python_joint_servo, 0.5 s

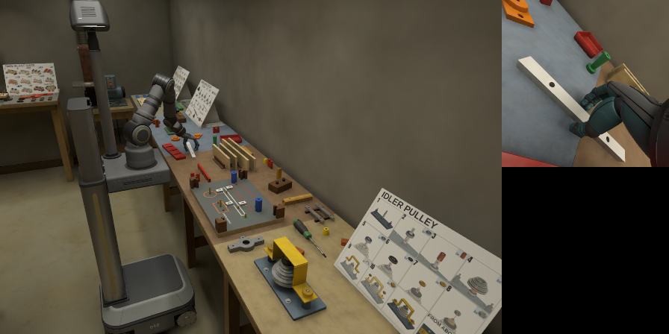R joints -20 34 35 121 -90 47 129, 375 268 15, 0 0 -100, 99 -12 0, 36, tips 12 15 104, 18 64 105, 4 64 105. Torso joints 582. Base. Camera -92 -1558 765, 39 82 -42, 91 -42 2
arm.servo_j([-0.345, 0.600, 0.608, 2.117, -1.567, 0.824, 2.258])
arm.gripper.move(0.036)
arm.move_thumb(0.012, 0.015, 0.104)
arm.move_index(0.018, 0.064, 0.105)
arm.move_middle(0.004, 0.064, 0.105)
torso.move(0.582)
base.move(0.000, 0.000, 0.000)

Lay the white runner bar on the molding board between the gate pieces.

arm.gripper.move(0.021)
arm.move_thumb(0.013, 0.022, 0.105)
arm.move_index(0.018, 0.056, 0.105)
arm.move_middle(0.004, 0.054, 0.105)
